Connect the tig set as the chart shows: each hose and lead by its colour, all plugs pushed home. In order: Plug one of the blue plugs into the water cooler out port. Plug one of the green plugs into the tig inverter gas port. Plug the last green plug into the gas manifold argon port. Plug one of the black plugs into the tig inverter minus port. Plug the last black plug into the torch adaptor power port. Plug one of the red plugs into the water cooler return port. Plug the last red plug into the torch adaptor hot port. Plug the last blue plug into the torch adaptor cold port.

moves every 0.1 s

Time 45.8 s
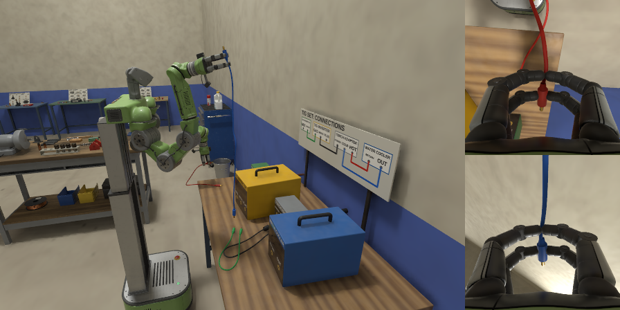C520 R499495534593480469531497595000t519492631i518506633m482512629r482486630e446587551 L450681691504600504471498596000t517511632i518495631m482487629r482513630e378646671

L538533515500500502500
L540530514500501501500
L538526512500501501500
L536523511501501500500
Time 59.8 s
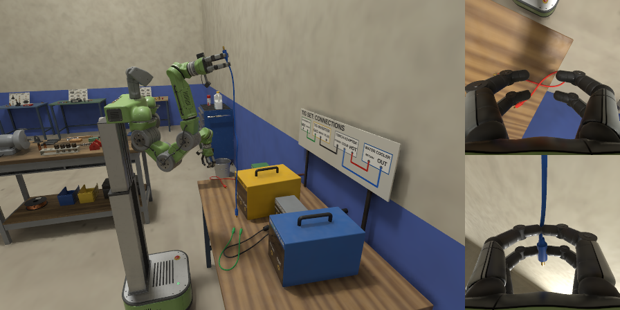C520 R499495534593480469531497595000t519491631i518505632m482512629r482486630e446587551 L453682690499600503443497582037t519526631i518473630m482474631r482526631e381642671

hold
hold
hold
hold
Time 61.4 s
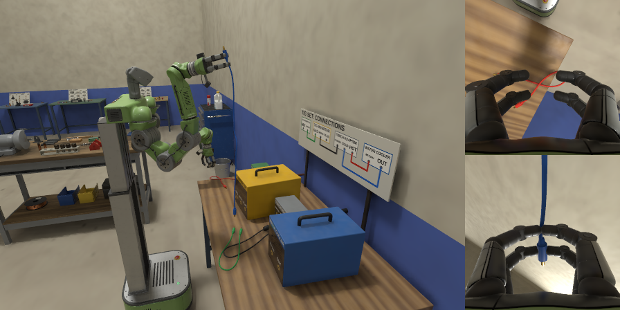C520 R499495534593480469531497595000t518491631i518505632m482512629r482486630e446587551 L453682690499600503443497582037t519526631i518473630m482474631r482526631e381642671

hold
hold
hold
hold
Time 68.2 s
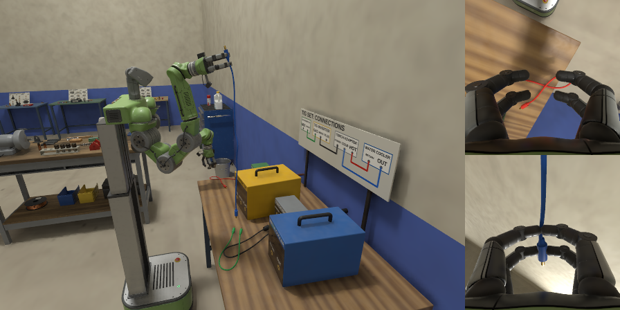C520 R501495528593480469531497595000t518491632i518505631m482512629r482486630e448587545 L455682683499600503443497582037t519526631i518473630m482474631r482526631e383642665

B501490500
B501489500
B500489500
B500489500
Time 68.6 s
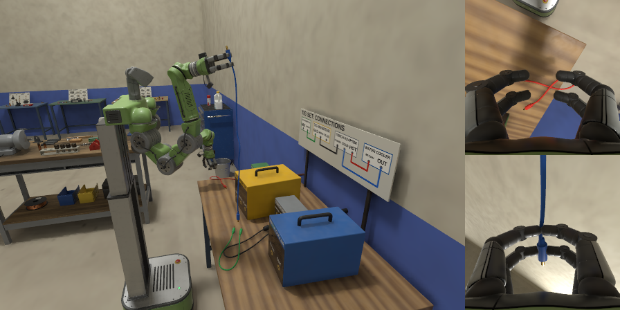C520 R503495523593480469531497595000t518491632i518505631m482512629r482486630e449587540 L457682679499600503443497582037t519526631i518473630m482474631r482526631e384642660

B501489500
B501489500
B501489500
B501490500
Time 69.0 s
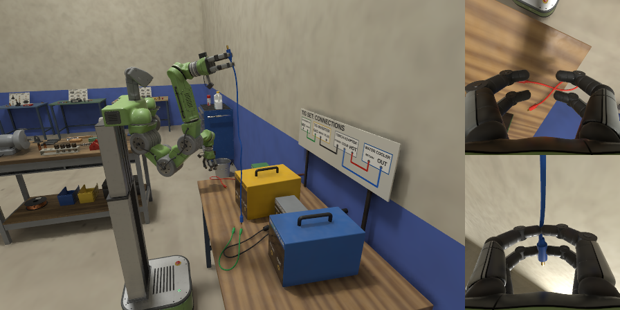C520 R504495519593480469531497595000t518491632i518505631m482512629r482486630e450587536 L458682674499600503443497582037t519526631i518473630m482474631r482526631e385642656

B501491500
B501491500
B501491500
B500493500
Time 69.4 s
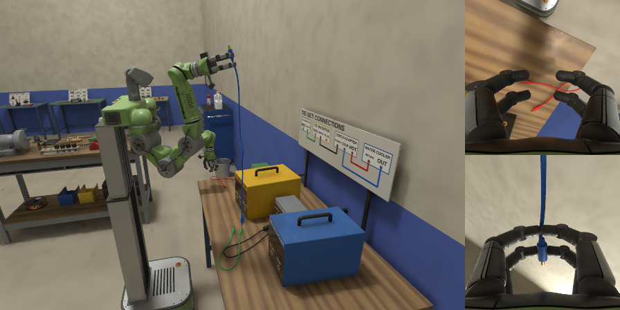C520 R505495516593480469531497595000t518491632i518505631m482512629r482486630e452587532 L459682671499600503443497582037t519526631i518473630m482474631r482526631e387642652

B500494500
B500494500
B501495500
B500497500
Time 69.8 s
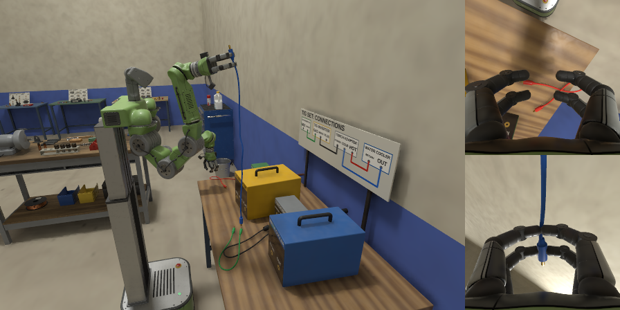C520 R506495513593480469531497595000t518491632i518505631m482512629r482486630e452587530 L460682668499600503443497582037t519526631i518473630m482474631r482526631e387642650

B500498500
L499500501
hold
B500499500
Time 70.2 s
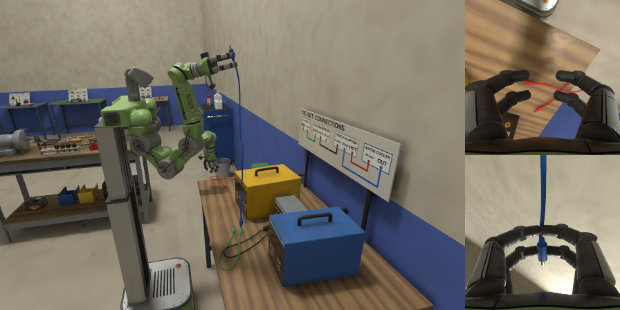C520 R506495512593480469531497595000t518491632i518505631m482512629r482486630e452587529 L460682668499600503443497582037t519526631i518473630m482474631r482526631e387642649

B500498500
B500496500
B501495500
B501494500
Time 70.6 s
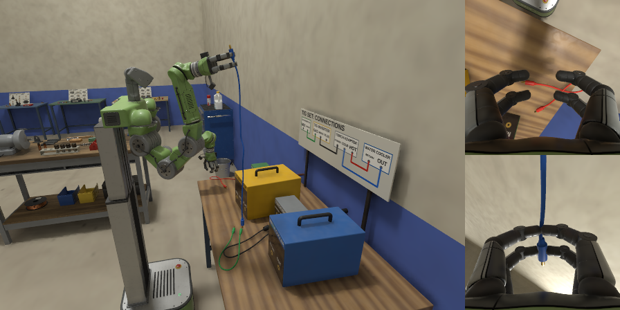C520 R506495511593480469531497595000t518491632i518505631m482512629r482486630e453587528 L460682667499600503443497582037t519526631i518473630m482474631r482526631e388642648

B501494500
B500493500
B500492500
B501491500
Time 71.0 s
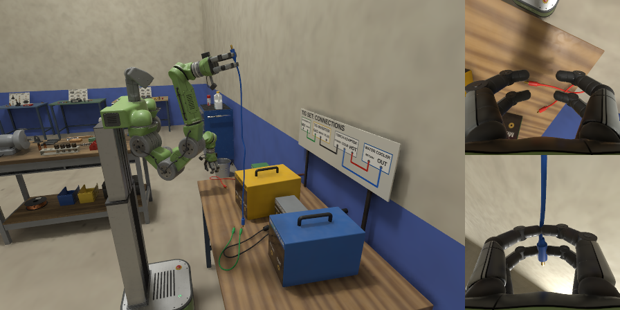C520 R507495508593480469531497595000t518491632i518505631m482512629r482486630e454587525 L461683664499600503443497582037t519526631i518473630m482474631r482526631e389642645

B501491499
B501490499
B500490500
B501489501
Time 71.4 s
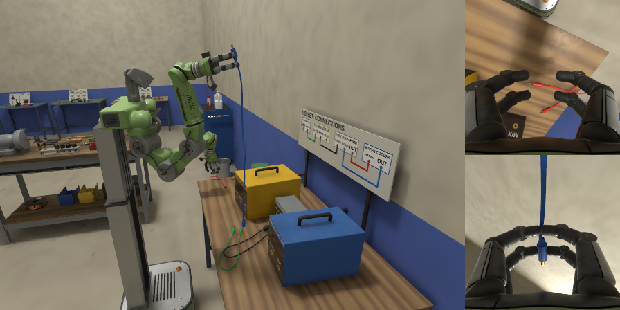C520 R508495504593480469531497595000t518491632i518505631m482512629r482486630e455587521 L463682660499600503443497582037t519526631i518473630m482474631r482526631e390642641

B501489500
B501489500
B501489500
B501489500
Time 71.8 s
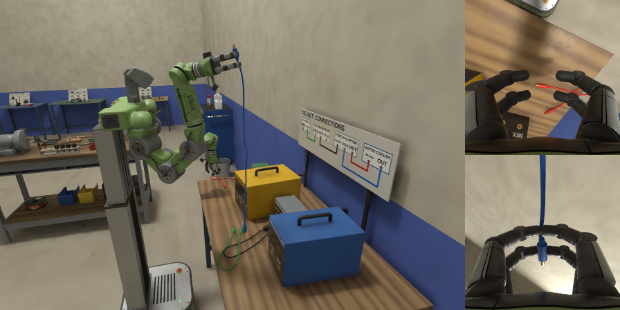C520 R510495500593480469531497595000t518491632i518505631m482512629r482486630e456587517 L464682655499600503443497582037t519526631i518473630m482474631r482526631e391642637

B501489500
B500490500
B500491500
B501491500
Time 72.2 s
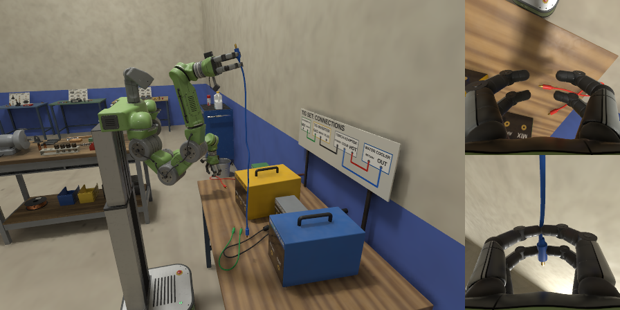C520 R511495495593481469531497595000t518491632i518505631m482512629r482486630e457587513 L465682651499600503443497582037t519526631i518473630m482474631r482526631e393642633

B501491500
B501492500
B500494500
B500495500
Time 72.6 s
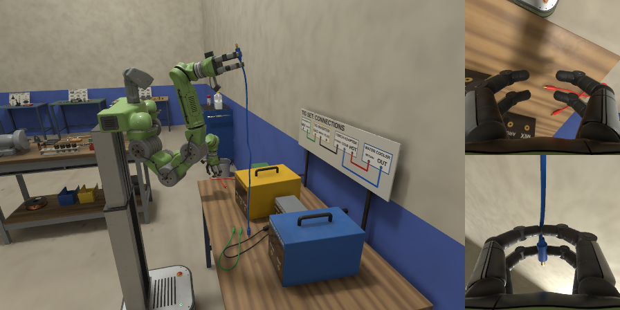C520 R512495492593480469531497595000t518491632i518505631m482512629r482486630e459587510 L466682648499600503443497582037t519526631i518473630m482474631r482526631e394642630

B500495500
B501496500
B500497500
hold
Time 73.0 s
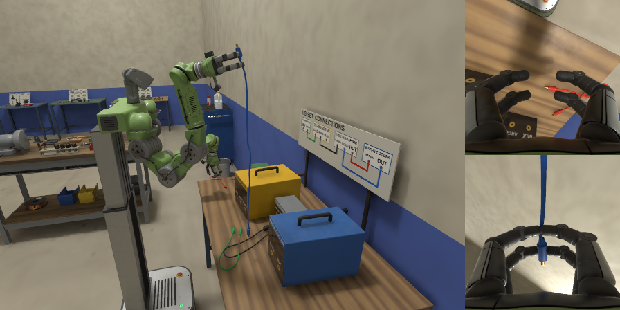C520 R512495491593480469531497595000t518491632i518505631m482512629r482486630e459587508 L467682647499600503443497582037t519526631i518473630m482474631r482526631e394642628

hold
B501499500
B501498500
B500497500
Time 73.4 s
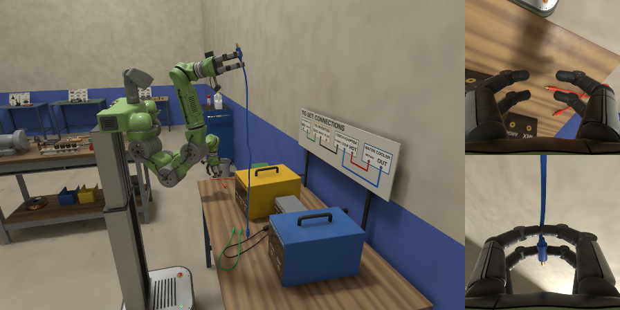C520 R512495491593480469531497595000t518491632i518505631m482512629r482486630e459587507 L467682646499600503443497582037t519526631i518473630m482474631r482526631e394642627

B500496500
B500495500
B501494500
B501493499
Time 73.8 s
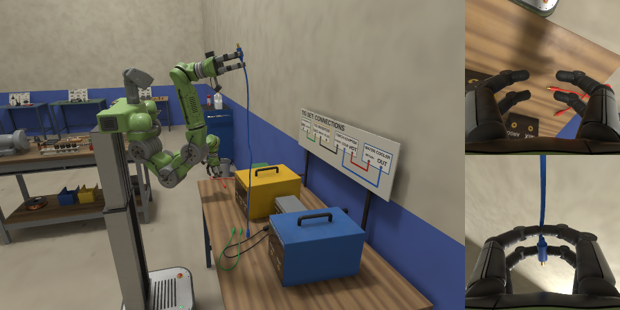C520 R513495489593480469531497595000t518491632i518505631m482512629r482486630e460587506 L467682644499600503443497582037t519526631i518473630m482474631r482526631e395642626

B501491500
B500491500
B500490500
B501490500
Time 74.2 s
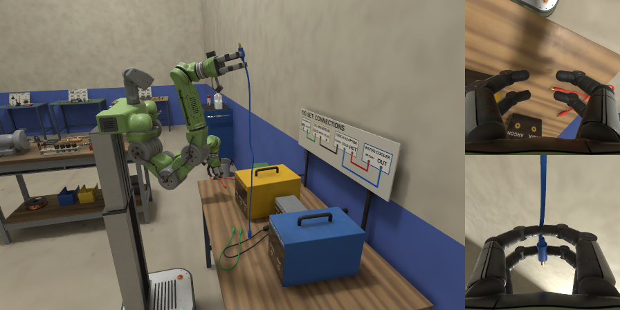C520 R515495485593480469531497595000t518491632i518505631m482512629r482486630e461587502 L469683641499600503443497582037t519526631i518473630m482474631r482526631e396642622

B501490500
B501490500
B501489500
B501488500
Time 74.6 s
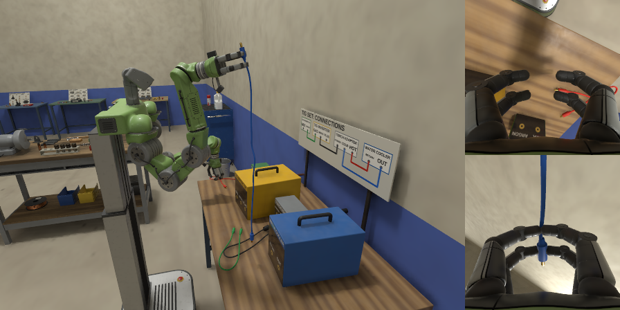C520 R516495481593480469531497595000t518491632i518505631m482512629r482486630e462587498 L470682636499600503443497582037t519526631i518473630m482474631r482526631e397642618

B500489500
B500489500
B501490500
B501490500
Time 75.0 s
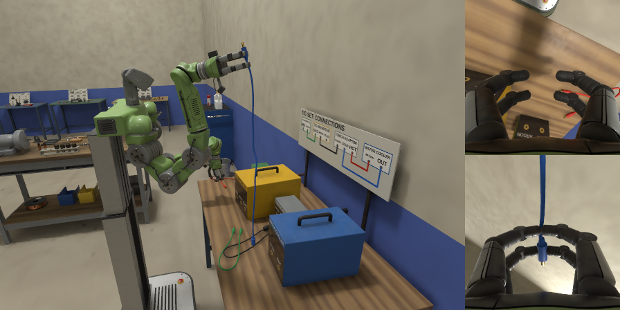C520 R517495476593480469531497595000t518491632i518505631m482512629r482486630e463587493 L471682632499600503443497582037t519526631i518473630m482474631r482526631e399642613

B501490500
B501491500
B501492500
B500493500
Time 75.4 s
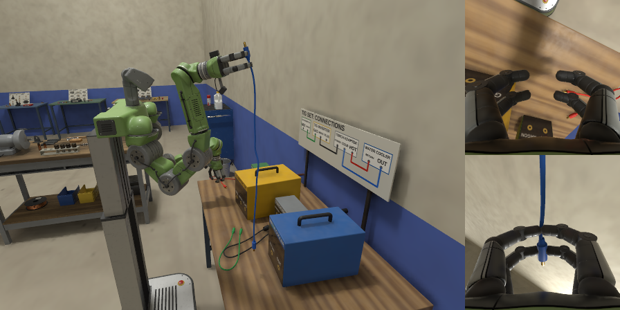C520 R518495472593480469531497595000t518491632i518505631m482512629r482486630e465587490 L473682628499600503443497582037t519526631i518473630m482474631r482526631e400642610

B500493500
B500494500
B501495500
hold
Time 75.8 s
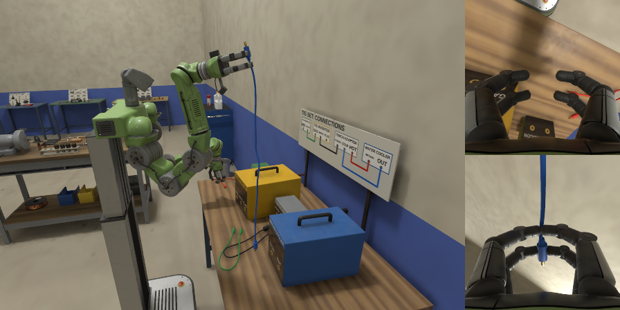C520 R518495470593480469531497595000t518491632i518505631m482512629r482486630e465587487 L473682626499600503443497582037t519526631i518473630m482474631r482526631e400642607

B500498500
hold
hold
B500499499
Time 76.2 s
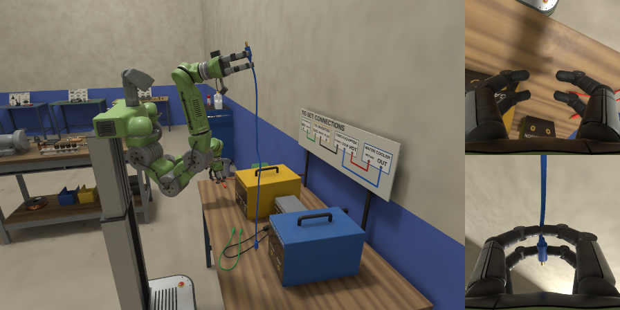C520 R519495470593480469531497595000t518491632i518505631m482512629r482486630e465587487 L473683625499600503443497582037t519526631i518473630m482474631r482526631e401642607

B500498499
B500497500
B501496501
B501494500
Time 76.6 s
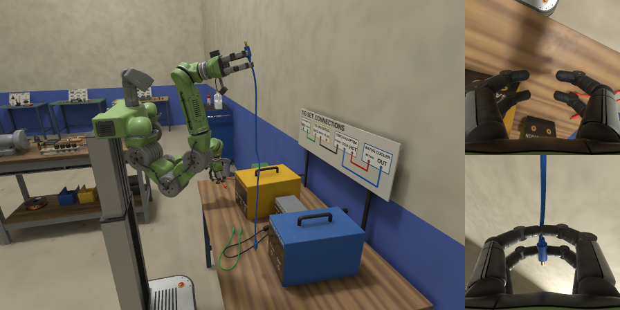C520 R519495469593480469531497595000t518491632i518505631m482512629r482486630e466587486 L474682624499600503443497582037t519526631i518473630m482474631r482526631e401642606

B501493500
B500493500
B500492500
B500491500
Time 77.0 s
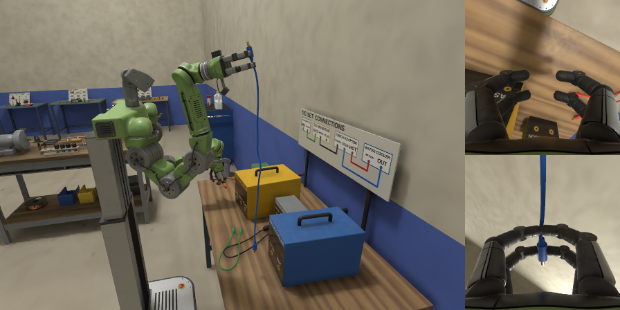C520 R520495466593481469531497595000t518491632i518505631m482512629r482486630e467587483 L475683622499600503443497582037t519526631i518473630m482474631r482526631e402642603

B501490500
B501490500
B501490500
B501490500
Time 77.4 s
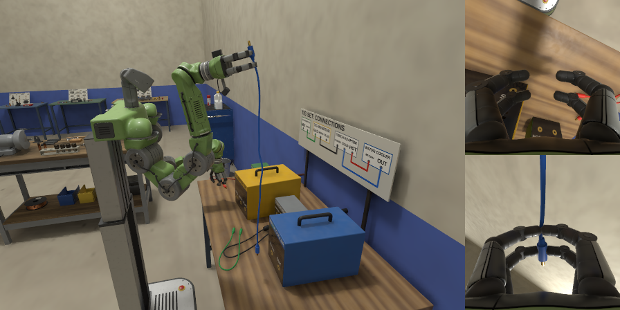C520 R521495462593480469531497595000t518491632i518505631m482512629r482486630e468587479 L476682618499600503443497582037t519526631i518473630m482474631r482526631e403642599

B501489500
B501489500
B501489500
B501489500
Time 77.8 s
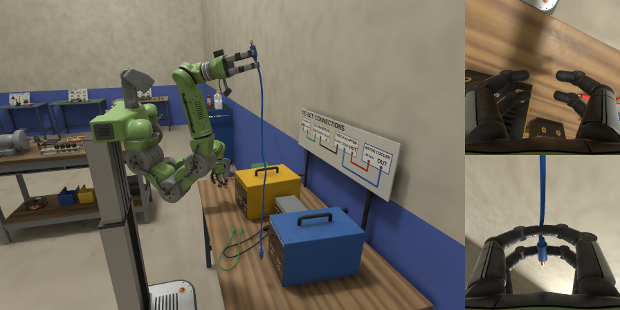C520 R523495457593480469531497595000t518491632i518505631m482512629r482486630e469587474 L477682613499600503443497582037t519526631i518473630m482474631r482526631e405642594

B500489500
B500490500
B501490500
B501490500
